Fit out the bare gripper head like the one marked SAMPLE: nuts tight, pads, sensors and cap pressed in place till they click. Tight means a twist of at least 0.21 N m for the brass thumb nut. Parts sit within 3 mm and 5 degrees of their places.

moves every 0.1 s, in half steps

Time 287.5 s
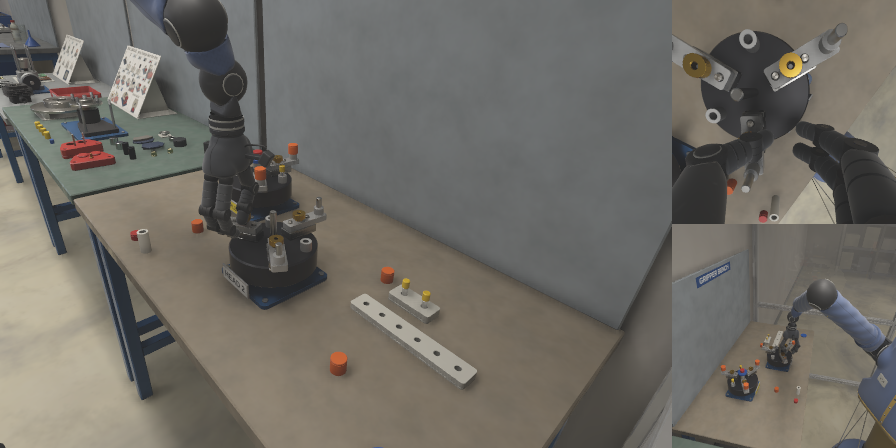C529 R449599425501600500466500406025t500477675i515525678m485523677e361459467

R474500528499476502500t500498501
R473500532500476500500t500493502e473508511
R477498533500474500500t500489503e475506508
R487498531500476500500t500487504e482508509
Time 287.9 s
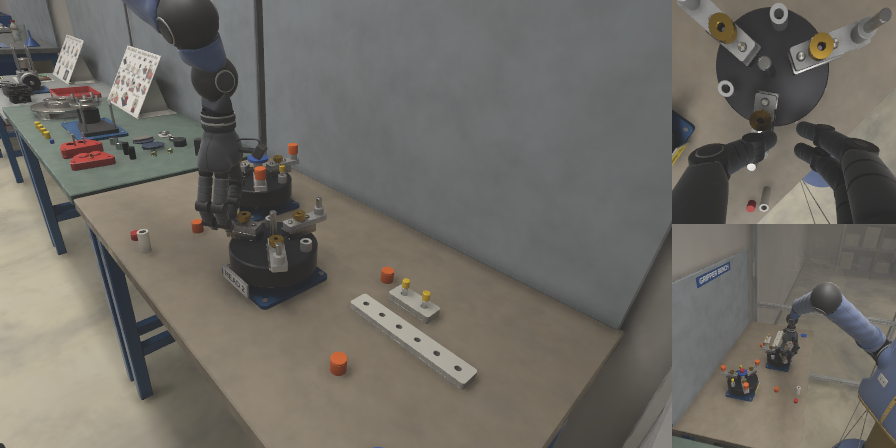C529 R444599431500600500483500401026t500476675i515525678m485525678e354460469

R505500531500476500500t500488503e499512510
R519498527500478500500t500497501e515510507
R529496506500486500500t500502500e531506500
R534496487m500501500
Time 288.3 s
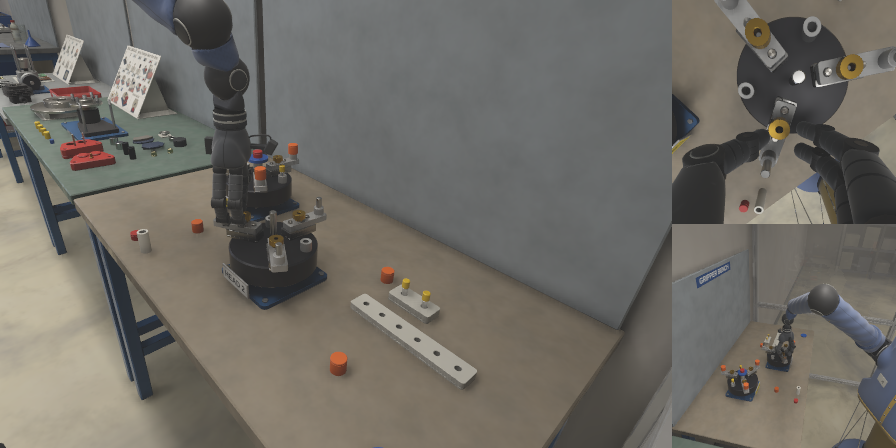C529 R449600435500600499495499400033t500470677i515525678m485525678e355462470

R536496476t500503499
R536496473t500506498
R530498468t500510498
R518498463t500513497
